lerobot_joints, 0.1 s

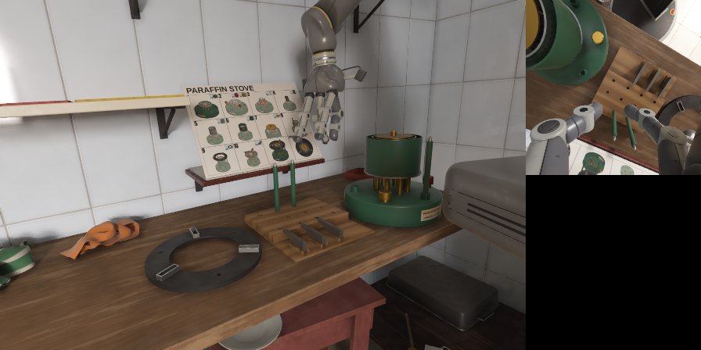R joints -12 21 14 101 -28 74 -127, 526 202 252, -5 -5 -100, -71 70 0, 32, tips 0 -29 176, 30 124 157, 0 27 178, -30 119 162. Torso joints 805. Base. Camera -228 487 355, 96 -12 -25, -14 -99 -6
{"j1.pos": -12.3, "j2.pos": 20.8, "j3.pos": 14.5, "j4.pos": 101.3, "j5.pos": -27.7, "j6.pos": 73.7, "j7.pos": -126.5, "grip.pos": 21, "thumb_x.pos": 0.0, "thumb_y.pos": -28.8, "thumb_z.pos": 176.3, "index_x.pos": 30.3, "index_y.pos": 124.3, "index_z.pos": 157.0, "middle_x.pos": 0.0, "middle_y.pos": 26.6, "middle_z.pos": 178.4, "ring_x.pos": -30.3, "ring_y.pos": 118.8, "ring_z.pos": 162.1, "t1.pos": 804.9, "forward.pos": 0.0, "left.pos": 0.0, "turn_left.pos": 0.0}

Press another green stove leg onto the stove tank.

{"j1.pos": -15.9, "j2.pos": 26.1, "j3.pos": 15.3, "j4.pos": 95.1, "j5.pos": -30.3, "j6.pos": 75.8, "j7.pos": -124.9, "grip.pos": 21, "thumb_x.pos": 0.0, "thumb_y.pos": -29.0, "thumb_z.pos": 176.2, "index_x.pos": 30.3, "index_y.pos": 123.8, "index_z.pos": 157.7, "middle_x.pos": 0.0, "middle_y.pos": 26.7, "middle_z.pos": 178.3, "ring_x.pos": -30.3, "ring_y.pos": 124.3, "ring_z.pos": 156.5, "t1.pos": 804.9, "forward.pos": -0.1, "left.pos": 0.0, "turn_left.pos": 0.0}
